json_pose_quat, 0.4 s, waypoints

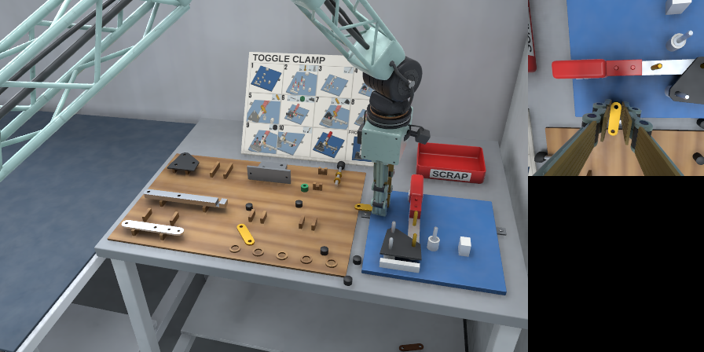R 350 -897 33, 8 -6 -100, -74 66 -10, 21. Base. Camera -472 -406 744, 81 -20 -55, -28 -96 -6
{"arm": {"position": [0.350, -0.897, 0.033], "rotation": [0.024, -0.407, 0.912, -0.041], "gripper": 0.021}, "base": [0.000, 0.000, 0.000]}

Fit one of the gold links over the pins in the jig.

{"arm": {"position": [0.337, -0.901, 0.078], "rotation": [0.034, -0.383, 0.922, -0.039], "gripper": 0.000}}
